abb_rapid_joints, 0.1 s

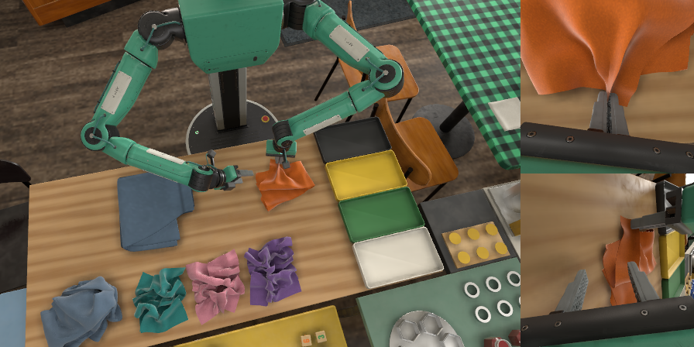R joints 54 44 -75 103 -76 52 -143, 507 -55 54, -14 76 -64, 1 64 77, 56. L joints 94 28 -123 116 -102 61 73, 454 98 24, 0 0 -100, -30 -96 0, 3. Torso joints 646. Base. Camera 1034 -170 1293, -39 13 -91, 25 97 3
T_ROB_R: MoveAbsJ [53.8,43.7,-75.3,103.1,-75.7,51.7,-142.8], vmax, fine, tool0;
T_ROB_R: g_MoveTo 55.5;
T_ROB_L: MoveAbsJ [93.5,27.6,-122.5,116.0,-102.1,60.8,73.5], vmax, fine, tool0;
T_ROB_L: g_MoveTo 2.6;
Set_torso [645.5];
Set_base [0.0,0.0,0.0];

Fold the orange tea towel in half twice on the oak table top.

T_ROB_L: MoveAbsJ [92.6,27.6,-123.0,115.5,-103.2,60.4,73.6], vmax, fine, tool0;
T_ROB_L: g_MoveTo 3.3;
